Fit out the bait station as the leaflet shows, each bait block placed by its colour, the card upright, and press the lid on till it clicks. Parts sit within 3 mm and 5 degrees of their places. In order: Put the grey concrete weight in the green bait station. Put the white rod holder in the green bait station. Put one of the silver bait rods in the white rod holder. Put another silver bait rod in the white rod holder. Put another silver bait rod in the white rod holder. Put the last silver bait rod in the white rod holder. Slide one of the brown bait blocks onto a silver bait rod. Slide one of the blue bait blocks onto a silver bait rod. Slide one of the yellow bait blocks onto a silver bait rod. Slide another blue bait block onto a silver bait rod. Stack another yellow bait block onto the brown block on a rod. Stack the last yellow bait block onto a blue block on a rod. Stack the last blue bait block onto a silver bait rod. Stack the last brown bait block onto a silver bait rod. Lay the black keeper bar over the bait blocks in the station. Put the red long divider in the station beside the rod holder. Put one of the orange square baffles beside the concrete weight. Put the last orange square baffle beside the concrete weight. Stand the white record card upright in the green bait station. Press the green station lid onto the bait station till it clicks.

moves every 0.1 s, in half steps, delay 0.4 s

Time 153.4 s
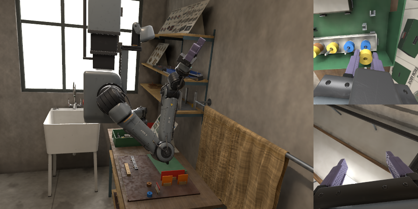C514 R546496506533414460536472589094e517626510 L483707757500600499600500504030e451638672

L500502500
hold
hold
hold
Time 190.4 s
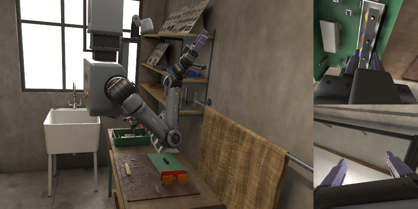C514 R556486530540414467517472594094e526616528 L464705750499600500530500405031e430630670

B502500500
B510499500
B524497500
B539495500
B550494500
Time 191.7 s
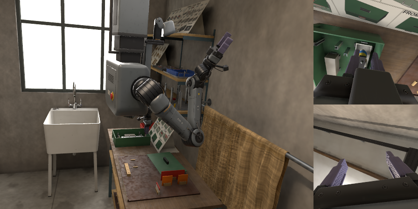C514 R592486540540414468517472595094e564616539 L500705760499600500530500405031e467631680

hold
hold
hold
hold
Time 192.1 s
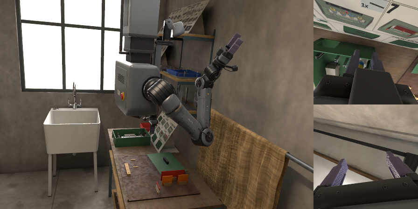C514 R599486542540414467517472594094e569616540 L507704762499600500530500405031e472631681

L505500476500500500491
L513500450
L518504420
L523502405
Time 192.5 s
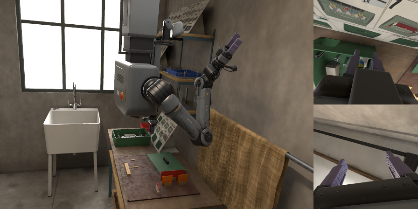C514 R599486542540414467517472594094e569616540 L506704762499600500530500405031e472631681

L525500395
L525500392500502500500
L525500395
L526500396
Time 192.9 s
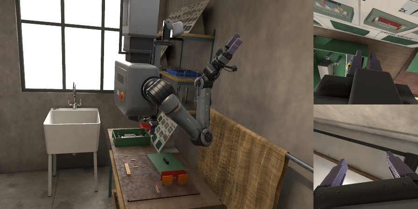C514 R599486542540414467517472594094e569616540 L509704749499600500530501405022e471638666

L526500396
L522500395497502500500
L522500395
L523500396
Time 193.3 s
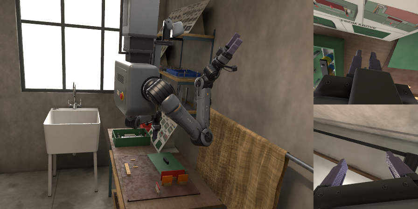C514 R599486542540414467517472594094e569616540 L515704726499600501529501404022e467643647

L522498395500502500500
L521496393
L522496392
L524498393
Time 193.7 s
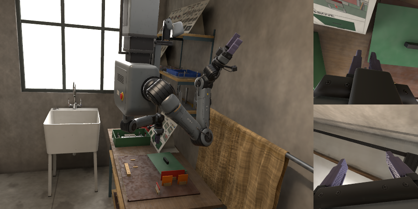C514 R599486542540414467517472594094e569616540 L520704703499600500529500404022e460643633

L526498393499502499500
L526498393
L526498393
L528500395499502501500
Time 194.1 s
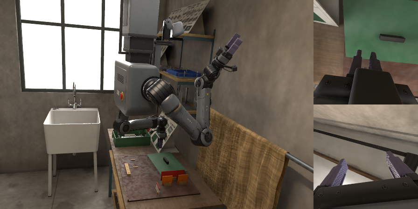C514 R599486542540414467517472594094e569616540 L525703679499600501528501404022e449642628

L529500396
L528500395
L523498396
L522496397499502499500
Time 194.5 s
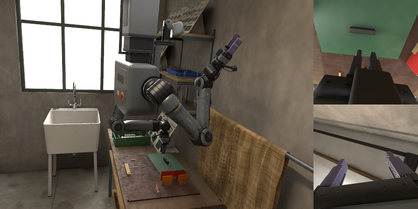C514 R599486542540414467517472594094e569616540 L530703658499600501527501404022e443641630

L525496400
L523500405
L520510424
L512516448
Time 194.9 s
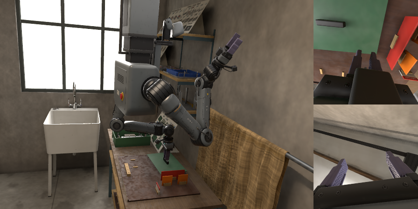C514 R599486542540414467517472594094e569616540 L536702631499600500526501404022e446642639

L505510476
L502502493
hold
hold
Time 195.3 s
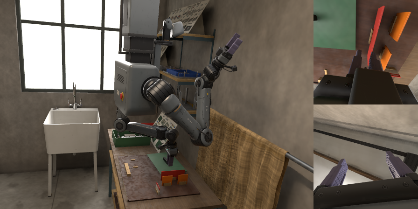C514 R599486542540414467517472594094e569616540 L540704613499600500526501403022e454643640

L497514500
L496528498
L494540500
L497546500
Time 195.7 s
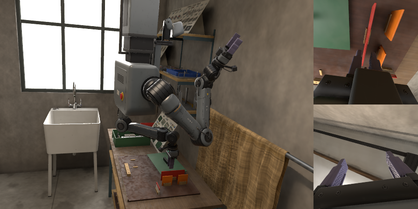C514 R599486542540414467517472594094e569616540 L541704611499600500526500403022e454643640

L499540499
L500528500
L500512500
hold
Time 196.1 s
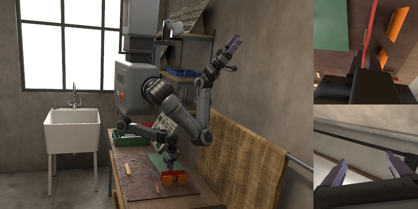C514 R599486542540414467517472594094e569616540 L540711611499600500526500403022e455643640

L500500500
L500500500500500500478
hold
hold
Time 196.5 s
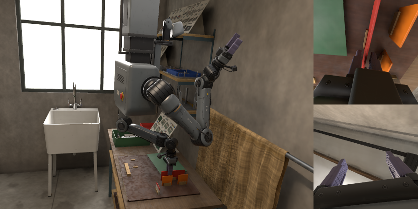C514 R599486542540414467517472594094e569616540 L540716611499600500526500403022e455643641

hold
hold
hold
hold
hold
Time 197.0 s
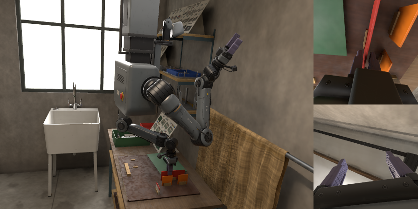C514 R599486542540414467517472594094e569616540 L540716611499600500526500403004e455643641

L500478500
L497454503
L492440521500494500500
L486438543500486500500
L479454571500474500500
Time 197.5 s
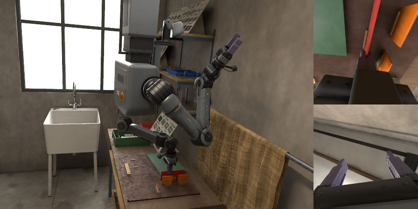C514 R599486542540414467517472594094e569616540 L540714611499600500526500403003e455643641

L473474594501464501500
L469486605501458501500
L471490607500452500500
L467494605500446500500
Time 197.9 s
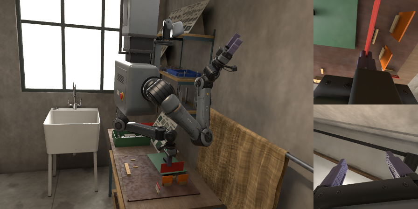C514 R599486542540414468517472595094e569616540 L537702620500600499536499407003e448642640

L463494601503442500500
L461494602503440500500
L460494603501438501500
L461494599500436500500
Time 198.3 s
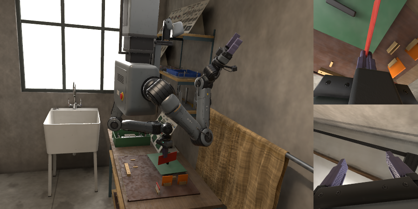C514 R599486542540414468517472595094e569616540 L530700643499600498567499426003e439640634

L460494598503434500500
L460492598501434501500
L461490596501434501500
L463492592500434500500
